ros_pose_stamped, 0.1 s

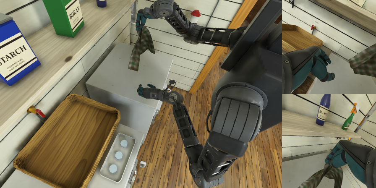R 585 -107 430, 22 10 -97, 83 -54 13, 0, tips 8 51 121, 21 49 125, 5 64 126, -12 49 121. L 418 38 184, 65 -58 -50, -66 -75 1, 36, tips 15 -21 124, 21 -72 125, 4 -72 125, -12 -73 122. Base. Camera 188 552 860, 26 -53 -80, -83 -54 9
right_pose: {position: {x: 0.5853, y: -0.1066, z: 0.4305}, orientation: {x: 0.868, y: 0.481, z: 0.122, w: 0.009}}
right_gripper: {position: 0.0000}
right_thumb: {thumb_x: 0.0079, thumb_y: 0.0505, thumb_z: 0.1208}
right_index: {index_x: 0.0214, index_y: 0.0492, index_z: 0.1253}
right_middle: {middle_x: 0.0047, middle_y: 0.0645, middle_z: 0.1258}
right_ring: {ring_x: -0.0121, ring_y: 0.0490, ring_z: 0.1210}
left_pose: {position: {x: 0.4185, y: 0.0375, z: 0.1845}, orientation: {x: 0.810, y: -0.306, z: 0.467, w: 0.181}}
left_gripper: {position: 0.0357}
left_thumb: {thumb_x: 0.0154, thumb_y: -0.0214, thumb_z: 0.1239}
left_index: {index_x: 0.0210, index_y: -0.0720, index_z: 0.1252}
left_middle: {middle_x: 0.0041, middle_y: -0.0723, middle_z: 0.1249}
left_ring: {ring_x: -0.0124, ring_y: -0.0730, ring_z: 0.1217}
base: {forward: 0.0000, left: 0.0000, turn_left: 0.000}

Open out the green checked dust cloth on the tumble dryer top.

right_pose: {position: {x: 0.5853, y: -0.1066, z: 0.4307}, orientation: {x: 0.869, y: 0.480, z: 0.122, w: 0.009}}
right_thumb: {thumb_x: 0.0184, thumb_y: 0.0756, thumb_z: 0.1069}
right_index: {index_x: 0.0187, index_y: 0.0286, index_z: 0.1148}
right_middle: {middle_x: 0.0049, middle_y: 0.0523, middle_z: 0.1208}
right_ring: {ring_x: -0.0122, ring_y: 0.0499, ring_z: 0.1214}
left_gripper: {position: 0.0361}
left_thumb: {thumb_x: 0.0151, thumb_y: -0.0210, thumb_z: 0.1238}
left_index: {index_x: 0.0210, index_y: -0.0721, index_z: 0.1253}
left_middle: {middle_x: 0.0041, middle_y: -0.0721, middle_z: 0.1249}
left_ring: {ring_x: -0.0125, ring_y: -0.0736, ring_z: 0.1217}
base: {forward: 0.0001, left: 0.0000, turn_left: 0.000}
